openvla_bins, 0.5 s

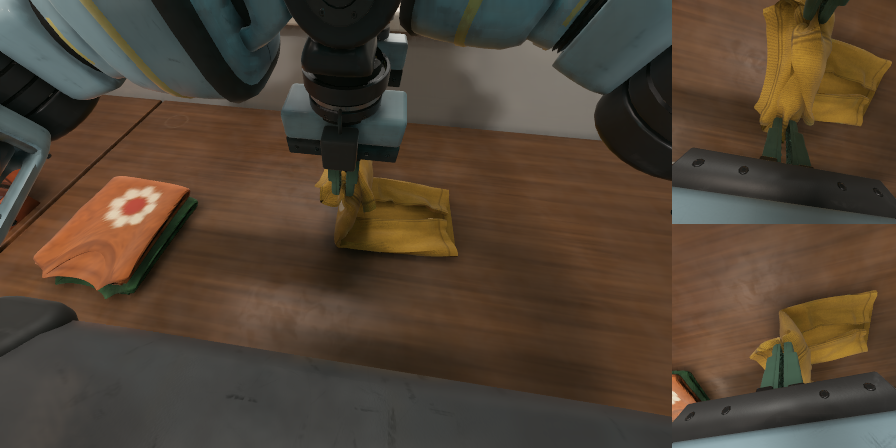R 33 -163 378, -1 62 78, 99 12 -8, 3. L 10 -54 308, 2 48 88, 99 12 -9, 8. Base. Head 8 57. Camera 1116, 0 -55 -84

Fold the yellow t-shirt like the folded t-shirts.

114 123 131 128 128 128 0 114 123 131 128 128 128 16 124 112 128 128 128
